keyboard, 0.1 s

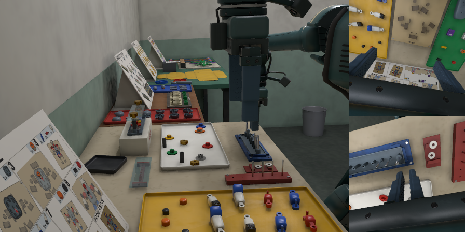R 224 321 1052, 0 100 0, 2 0 -100, 12. L 94 124 527, 0 100 0, -1 0 -100, 110. Base. Camera 429, -1 26 97, 100 4 0

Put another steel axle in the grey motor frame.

R> a4 s17
